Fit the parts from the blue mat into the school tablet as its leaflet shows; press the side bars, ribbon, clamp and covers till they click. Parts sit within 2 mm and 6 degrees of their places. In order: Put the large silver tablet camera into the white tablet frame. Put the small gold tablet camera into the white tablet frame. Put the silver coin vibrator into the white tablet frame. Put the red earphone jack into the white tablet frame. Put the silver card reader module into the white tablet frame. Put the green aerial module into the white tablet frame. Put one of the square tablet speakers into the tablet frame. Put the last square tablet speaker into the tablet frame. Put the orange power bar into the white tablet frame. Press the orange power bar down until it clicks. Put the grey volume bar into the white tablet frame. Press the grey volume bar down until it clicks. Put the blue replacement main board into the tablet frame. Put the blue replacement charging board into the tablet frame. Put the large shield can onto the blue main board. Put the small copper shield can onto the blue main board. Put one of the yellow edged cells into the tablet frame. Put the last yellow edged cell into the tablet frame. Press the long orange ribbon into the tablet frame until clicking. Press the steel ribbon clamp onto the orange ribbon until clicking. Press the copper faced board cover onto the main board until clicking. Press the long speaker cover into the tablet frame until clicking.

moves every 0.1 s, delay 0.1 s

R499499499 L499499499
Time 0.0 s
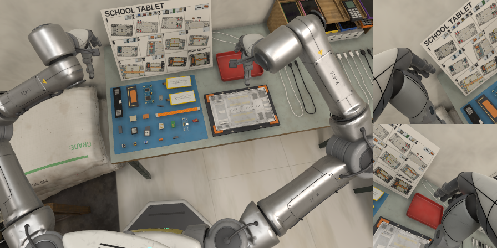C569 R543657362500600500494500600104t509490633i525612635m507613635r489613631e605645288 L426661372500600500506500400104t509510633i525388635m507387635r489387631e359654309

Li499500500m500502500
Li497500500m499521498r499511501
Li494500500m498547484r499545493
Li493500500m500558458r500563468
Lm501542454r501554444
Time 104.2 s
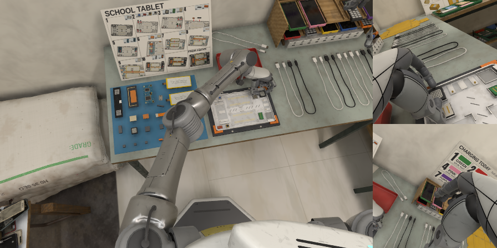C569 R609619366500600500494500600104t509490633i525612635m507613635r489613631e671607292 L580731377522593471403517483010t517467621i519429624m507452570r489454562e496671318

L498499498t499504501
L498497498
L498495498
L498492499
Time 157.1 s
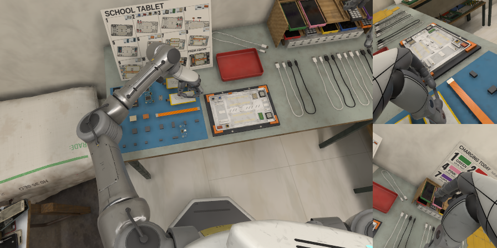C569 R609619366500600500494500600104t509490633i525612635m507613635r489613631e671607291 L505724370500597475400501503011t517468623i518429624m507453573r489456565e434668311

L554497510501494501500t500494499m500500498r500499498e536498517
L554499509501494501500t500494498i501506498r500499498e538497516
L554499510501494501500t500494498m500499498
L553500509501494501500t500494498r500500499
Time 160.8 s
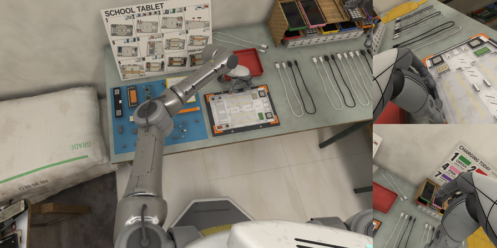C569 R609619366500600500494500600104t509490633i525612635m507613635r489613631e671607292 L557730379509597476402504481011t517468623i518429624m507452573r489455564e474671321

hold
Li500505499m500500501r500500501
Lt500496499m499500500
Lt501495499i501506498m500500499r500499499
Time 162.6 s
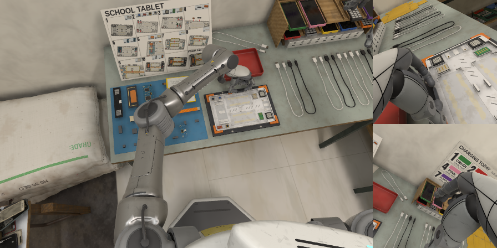C569 R609619366500600500494500600104t509490633i525612635m507613635r489613631e671607292 L557730379509597476402504481016t516471622i517424624m507452572r489454564e474671321

Lt500499500i500502500m500501504r500501504
Lt500499500m500501506r500501505
L499498499t500497500i500503500m500500507r500501506
Lt501495500i501506500
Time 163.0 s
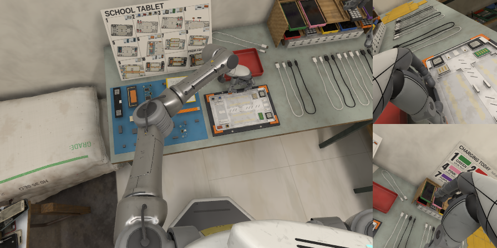C569 R609619366500600500494500600104t509490633i525612635m507613635r489613631e671607292 L557730379509597476402504481016t516472622i517426624m507453576r489456568e473671321

hold
Lt501495500i501506500
Lt501495500i501506499
Lt501495500i501506499
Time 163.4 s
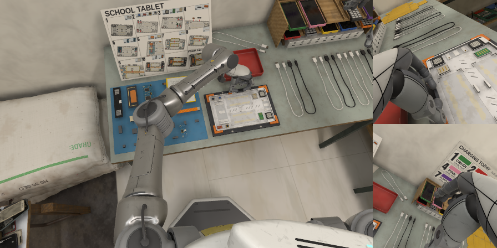C569 R609619366500600500494500600104t509490633i525612635m507613635r489613631e671607292 L557729379509597476402504481009t517467622i518431624m507453580r489456571e474671321

Lt501495500i500505500
Lt500498500i499501500
Lt500497499i500503499m500500499r500500499
Lt500499500i500502500m499500500r500501500
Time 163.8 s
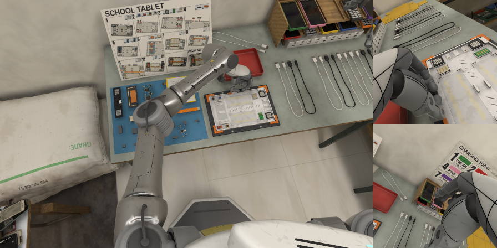C569 R609619366500600500494500600104t509490633i525612635m507613635r489613631e671607292 L557729379509597476402504481000t518461622i519438623m507453580r489456571e474671321

Lt500499500i500502500m499500500r500501500
Lt500496499i501504498m500500498r500500498
Lt500499500i500501500m500500501r500499500
Lt500499500i500502500m500500501
Lt500501501i500499501
Lr500500501
L499500498i500499500
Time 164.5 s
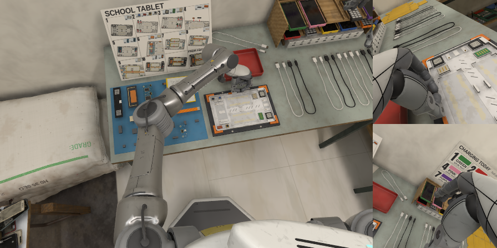C569 R609619366500600500494500600104t509490633i525612635m507613635r489613631e671607292 L557729379509597476402504481000t518459622i519440624m507453580r489456571e474671321

L499501498
L499502498
L499503499
hold
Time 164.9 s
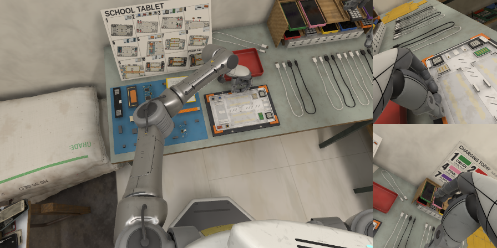C569 R609619366500600500494500600104t509490633i525612635m507613635r489613631e671607292 L557730379509597476402504481000t518459622i519439623m506453580r489456572e474671321

L499502498i499500501
hold
Lt500501501
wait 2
L499500499t499505501i499495501
L498496499t498508501i498492501
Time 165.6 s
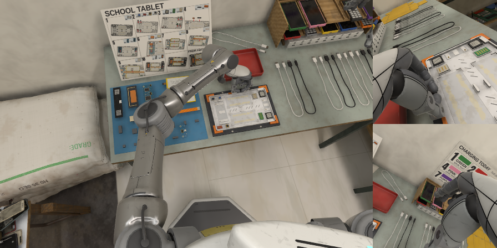C569 R609619366500600500494500600104t509490633i525612635m507613635r489613631e671607292 L557730379509597476402504481000t518459622i519439623m506453580r489456572e474671321

R499499499 L498492499t498509501i498491501
L499489500t499505500i499496500
L497488502t500500499i500500499
L495489503i500502499
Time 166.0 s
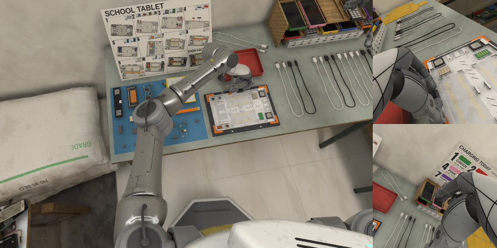C569 R609619366500600500494500600104t509490633i525612635m507613635r489613631e671607292 L557728380509597476402504481009t517468623i518431625m506453580r489456572e473670321

L496492502t500498500
Li500501500
L499498499t500499500
hold
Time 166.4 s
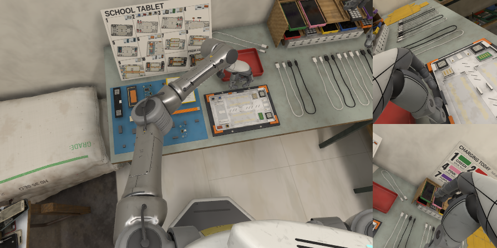C569 R609619366500600500494500600104t509490633i525612635m507613635r489613631e671607292 L556725381509597476402504481007t517466623i518432624m506453580r489456572e473669322

hold
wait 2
L490496498t500503500i500497500
L479494497t499505500i499495500
L465495496
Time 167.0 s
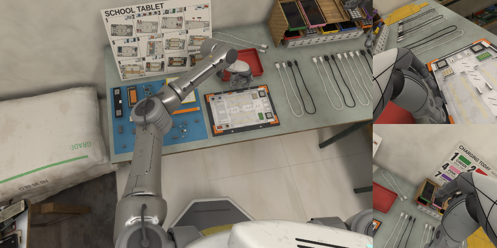C569 R609619366500600500494500600104t509490633i525612635m507613635r489613631e671607292 L554724381509597476402504481007t517466622i518432624m506453580r489456572e471669322

L454496495e466499495
L447496495
L445496495
L444498495499501500500
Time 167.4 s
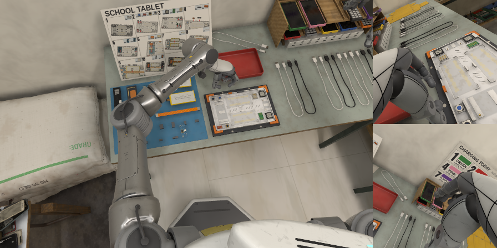C569 R609619366500600500494500600104t509490633i525612635m507613635r489613631e671607292 L536722380509597476402504481014t516470622i517427624m506453580r489456572e455669319

L443498495
L443499495500501500500
L443499495e471495488
L444499495e473493488
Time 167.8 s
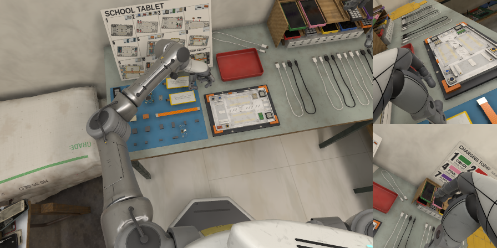C569 R609619366500600500494500600104t509490633i525612635m507613635r489613631e671607291 L511722379509597477402504482014t516470622i517427624m506453580r489456572e439669313

L444500495
L443500495
L444500495
L445502495
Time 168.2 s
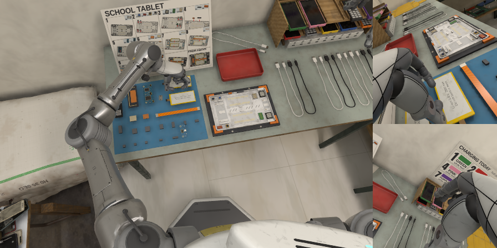C569 R609619366500600500494500600104t509490633i525612635m507613635r489613631e671607291 L487722378509597477402505482014t516470622i517427624m506453580r489456572e426667307

L448503495
L455504496
L465504497500501500500e497495499
L476504497e499495501
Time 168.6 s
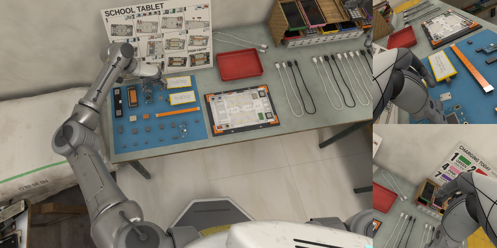C569 R609619366500600500494500600104t509490633i525612635m507613635r489613631e671607291 L464724377509597477402505482014t516470622i517427624m506453580r489456572e419666302

L486504498
L494502498
L498500499
hold
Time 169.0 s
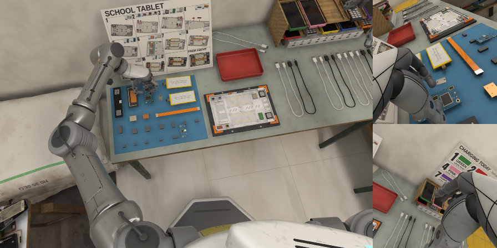C569 R609619366500600500494500600104t509490633i525612635m507613635r489613631e671607291 L457726376509597477402505483014t516470622i517427624m506453580r489456572e418665302

hold
hold
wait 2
L502499499
hold
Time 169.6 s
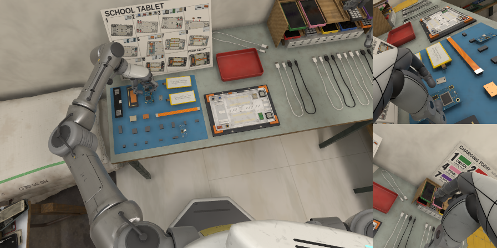C569 R609619366500600500494500600104t509490633i525612635m507613635r489613631e671607291 L457726376509597477402505483014t516470622i517427624m506453580r489456572e418665302

hold
hold
L500506497500499500500
L501512495500498500500
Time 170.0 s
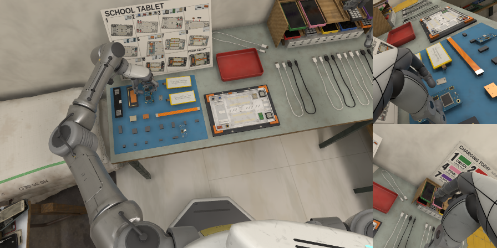C569 R609619366500600500494500600104t509490633i525612635m507613635r489613631e671607291 L457726376509597477402505483014t516470622i517427624m506453580r489456572e418665302

L501513494
L501511495501499500500
L500508497
L500505499500499500500
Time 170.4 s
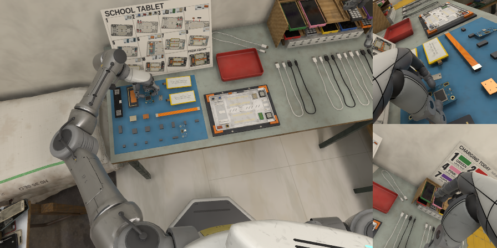C569 R609619366500600500494500600104t509490633i525612635m507613635r489613631e671607291 L458732375509597477402505481014t516470622i517427624m506453580r489456572e417668300

L500502499
hold
Lt500499501i500502500
Lt501496501i501506500
hold
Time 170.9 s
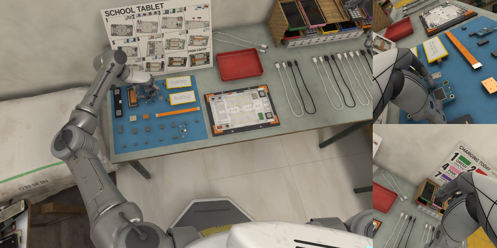C569 R609619366500600500494500600104t509490633i525612635m507613635r489613631e671607292 L458732375509597477402505480014t516470622i517428624m506453580r489456572e418669300

Lt501495500i501506499
Lt500501500i501506500
Lt500497499i500504498m500500499r500500499
Lt501495499i501506497m500500497r500500497
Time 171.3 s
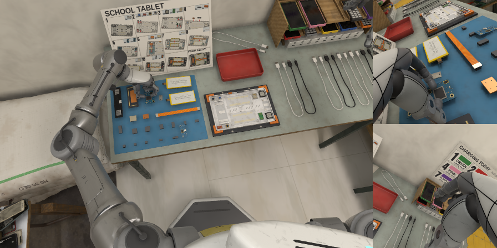C569 R609619366500600500494500600104t509490633i525612635m507613635r489613631e671607292 L457732375509597477402505480009t517468622i518432625m506453580r489456572e418669300

Lm500500496
L499500498r500500497
L499499498t500495499m500500497r500500497
L500497498t500495499m500500497r500500497
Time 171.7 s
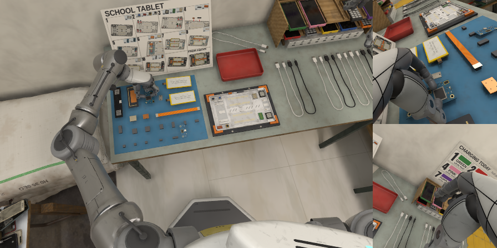C569 R609619366500600500494500600104t509490633i525612635m507613635r489613631e671607292 L457732375509597477402505480008t517468622i519433624m507453576r489456569e418669300

L500496499t500496499m500500497r500500497
L500493499t500497500i500503499m500500497r500499497
L500490499t500497499m500499499
L500490499r500499500
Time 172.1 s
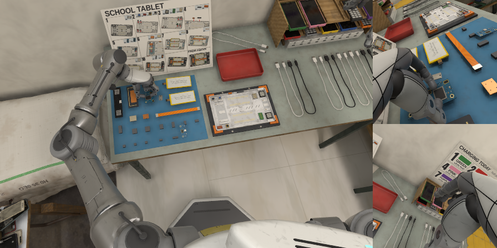C569 R609619366500600500494500600104t509490633i525612635m507613635r489613631e671607291 L457731375509597477402505480009t517468622i519433624m507453573r489456565e417668300

L500491499t500496499
L500494499
hold
hold
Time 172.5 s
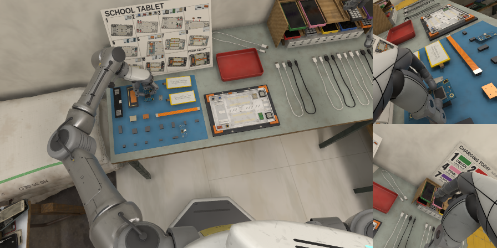C569 R609619366500600500494500600104t509490633i525612635m507613635r489613631e671607291 L457728375509597477402505480009t517468622i518433624m507452572r489455564e416667300

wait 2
L508496496
L518493493501500501500
L529493491502500501500
L538493488502500500500e499503498
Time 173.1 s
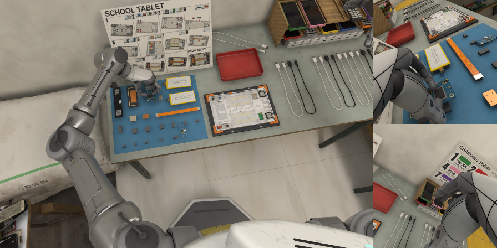C569 R609619366500600500494500600104t509490633i525612635m507613635r489613631e671607291 L461726374509597477402504480009t517467622i518433624m507452572r489455564e415667299

L546494486502500500500e501503499
L550495485502500500500e504505502
L551496485502500500500
L551497485502500500500
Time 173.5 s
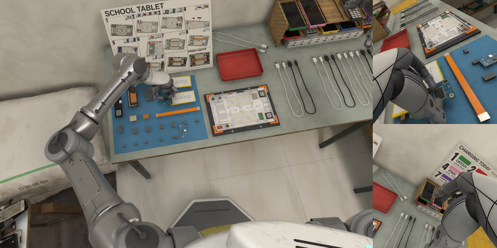C569 R609619366500600500494500600104t509490633i525612635m507613635r489613631e671607292 L480724368507598480402504480009t517467622i518433624m507452572r489455565e415668297

L551497485502500500500
L551498484502500500500
L550499485502500500500
L550500485502500500500
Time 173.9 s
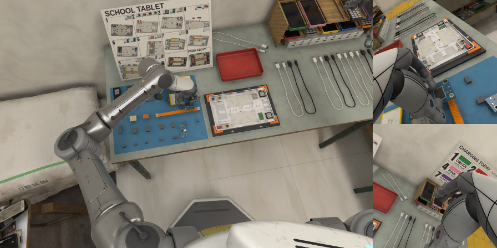C569 R609619366500600500494500600104t509490633i525612635m507613635r489613631e671607292 L503723362506598483402503480009t517467622i518433624m507452572r489455565e420672300

L549502485502500500500
L547503486502500500500
L541504487502500500500t500496499i501504499m500500501
L533506489503500500500t500496498i501505498
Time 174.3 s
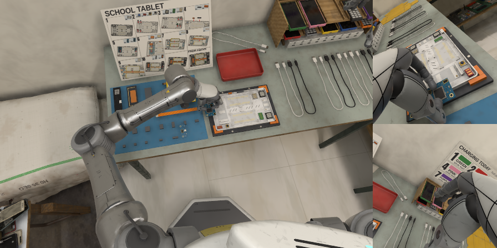C569 R609619366500600500494500600104t509490633i525612635m507613635r489613631e671607292 L525725355505599485402502481009t517467622i518433624m507452572r489455565e429677304

L522507493t500495498m500500499r500500499
L512508495t499497499i500504499
L504506497t499496499m500500499r500501500
L500503498t499496499m500500501r500500501
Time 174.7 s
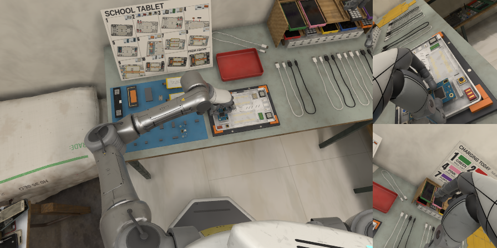C569 R609619366500600500494500600104t509490633i525612635m507613635r489613631e671607292 L535728352505599487402503481009t517467622i518433624m507452572r489455564e436681306

L499501499t500496499
hold
hold
hold
Lt500497499i501504498
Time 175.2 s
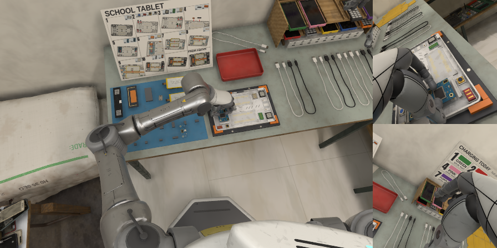C569 R609619366500600500494500600104t509490633i525612635m507613635r489613631e671607292 L536729352505599488402503481008t517467622i518433625m507452573r489455565e436682305

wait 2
Lt499496499
Lt499496499
L498499499
hold
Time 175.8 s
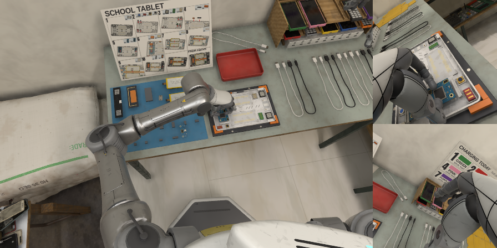C569 R609619366500600500494500600104t509490633i525612635m507613635r489613631e671607292 L536729352505599488402503481009t517468622i519433624m507452573r489455565e436682305

hold
hold
L499500499500500499500
L498502499499500498500
L498502499
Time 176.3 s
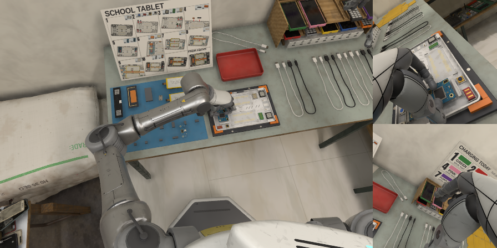C569 R609619366500600500494500600104t509490633i525612635m507613635r489613631e671607292 L535729352506599488402503481009t517468622i519433624m507452573r489455565e436682305

L499502498
L500502498
L500502499
hold
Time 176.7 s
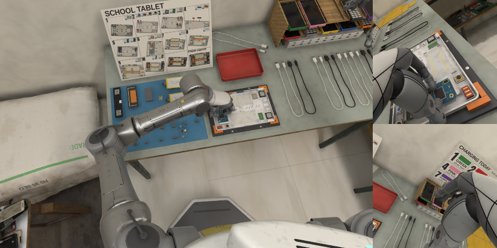C569 R609619366500600500494500600104t509490633i525612635m507613635r489613631e671607292 L535731352507599487402504481009t517468622i519433624m507452573r489455565e436683304

L499501499
hold
hold
hold
Lt500498499i500502499
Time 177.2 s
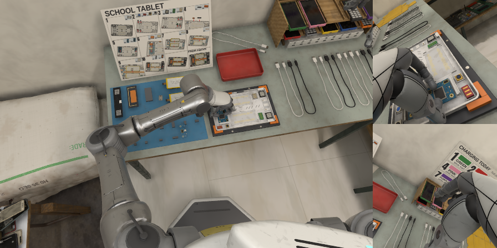C569 R609619366500600500494500600104t509490633i525612635m507613635r489613631e671607292 L535731352507599487402504481009t517467622i519433624m507452573r489455565e436683304

Lt500501500i500501500
Li500499500
Lt500501500
Lt500502500i500498500
Li500498500
Lt500503500i500497500
Lt500503500
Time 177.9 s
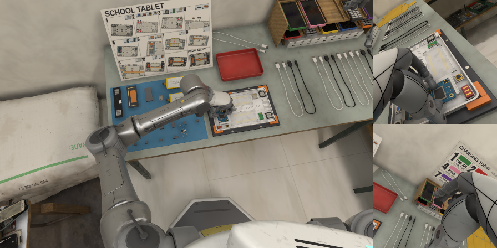C569 R609619366500600500494500600104t509490633i525612635m507613635r489613631e671607292 L535731352507599487402504481011t516469622i518431624m507452573r489455565e436683304

hold
L499497499t500502501
L499494499
L499491500t500499500m500500502r500501502
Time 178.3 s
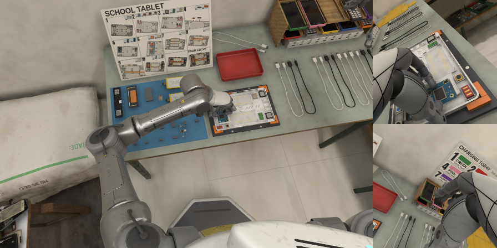C569 R609619366500600500494500600104t509490633i525612635m507613635r489613631e671607292 L535731352507599487402504481015t516472622i518429624m507452573r489455565e436683304

L498489502t500498500i499500500m500501504r500501504
L496488504m500501505r500501505
L496490503m500500504
L498494501r500500502
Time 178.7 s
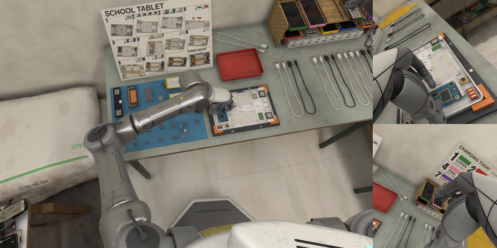C569 R609619366500600500494500600104t509490633i525612635m507613635r489613631e671607292 L534726353507599487402504481013t516470623i518429624m507453577r489456569e435680305

L499497499m500500502r500500501
Lr500500501
hold
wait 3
L491495496501500500500
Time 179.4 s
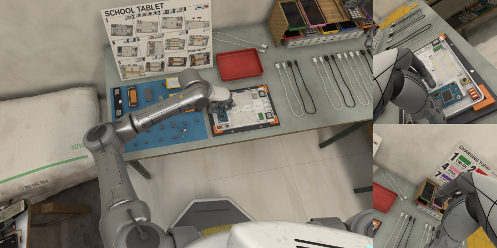C569 R609619366500600500494500600104t509490633i525612635m507613635r489613631e671607292 L534725354507599487402504481013t516470623i518429624m507453580r489456571e435680306

L480492493502501500500
L466493489503502501500e472490487
L455495486504503501500
L449497484505503501500
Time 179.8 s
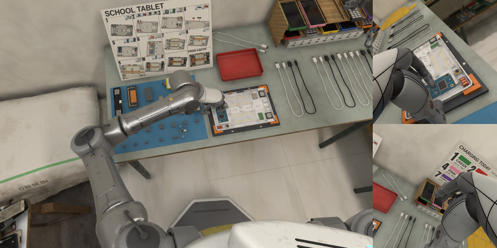C569 R609619366500600500494500600104t509490633i525612635m507613635r489613631e671607292 L523723351506599490402504483013t516470623i518429624m507453580r489456571e427677302

L449499484504503502500
L455502486504503502500
L464505488504503502500
L476507491502503501500
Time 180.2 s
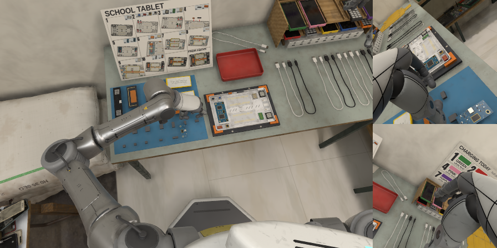C569 R609619366500600500494500600104t509490633i525612635m507613635r489613631e671607292 L503723345504600498401503487013t516470623i518429624m507453580r489456571e410673290

L486507495501502501500
L494505498
hold
hold
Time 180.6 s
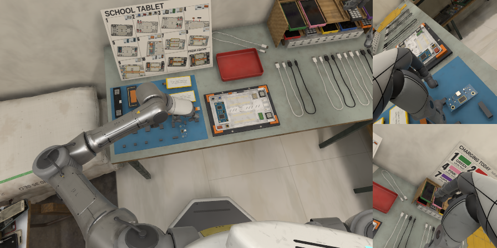C569 R609619366500600500494500600104t509490633i525612635m507613635r489613631e671607292 L497726344503600500401503490013t516470623i518429624m507453580r489456571e406672285

hold
hold
L496500492494497498500
L493501486487494496500
L493504487485493496500
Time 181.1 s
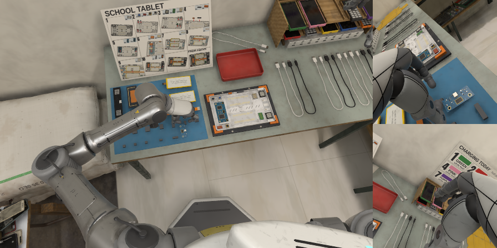C569 R609619366500600500494500600104t509490633i525612635m507613635r489613631e671607292 L497726341504600493401503486013t516470623i518429624m507453580r489456571e406672285

L495506491486493496500
L497504495491496497500
L499501498
hold
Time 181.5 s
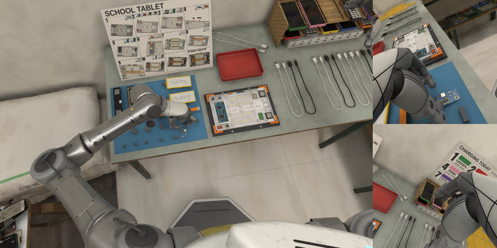C569 R609619366500600500494500600104t509490633i525612635m507613635r489613631e671607292 L495728338510597477403505478013t516470623i518429624m507453580r489456571e405673283

hold
hold
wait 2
L501505496
L502512494500501500500
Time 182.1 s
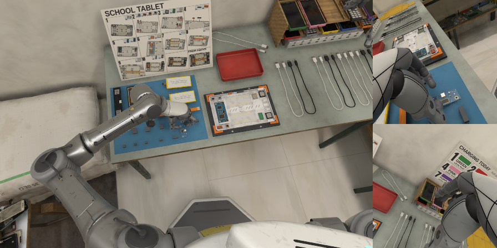C569 R609619366500600500494500600104t509490633i525612635m507613635r489613631e671607292 L495728338510597477403505478013t516470623i518429624m507453580r489456571e405673283

L502514494500502500500
L501512495500502500500
L500508497
L500505499
